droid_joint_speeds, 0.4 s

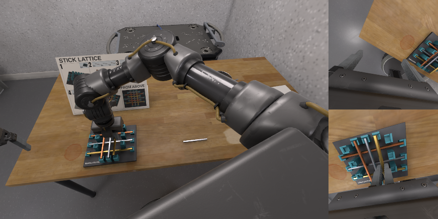R joints 88 -7 -112 78 -69 3 15, 494 29 67, 0 0 -100, -33 -94 0, 8. L joints 96 47 -100 99 -84 3 141, 520 362 175, 0 0 -100, 0 -100 0, 110. Torso joints 735. Base. Head -26 52. Camera 117 -31 664, 55 -27 -79, -44 -90 0

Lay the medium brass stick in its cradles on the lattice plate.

[-0.05, -0.02, -0.03, -0.05, 0.03, -0.02, -0.03, 1.00, 0.00, 0.01, 0.00, 0.00, 0.00, 0.00, -0.01, 0.00, 0.000, 0.000, 0.000, 0.000, 0.00, 0.00]
